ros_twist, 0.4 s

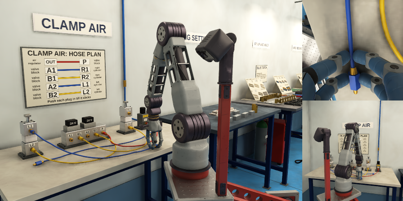R 420 -318 16, -2 -2 -100, 49 -87 0, 2, tips 18 -10 148, 18 8 148, -18 16 146, -18 -12 146. Base. Camera 524 998 474, -7 -99 -15, -100 7 -1

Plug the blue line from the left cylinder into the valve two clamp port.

twist: {linear: {x: 0.000, y: -0.001, z: 0.021}, angular: {x: 0.00, y: 0.00, z: 0.00}}
gripper: {position: 0.000}
thumb: {thumb_x: 0.000, thumb_y: 0.010, thumb_z: -0.011}
index: {index_x: 0.000, index_y: -0.012, index_z: -0.017}
middle: {middle_x: 0.000, middle_y: -0.012, middle_z: -0.015}
ring: {ring_x: 0.000, ring_y: 0.012, ring_z: -0.016}
cmd_vel: {linear: {x: 0.000, y: 0.000}, angular: {z: 0.000}}
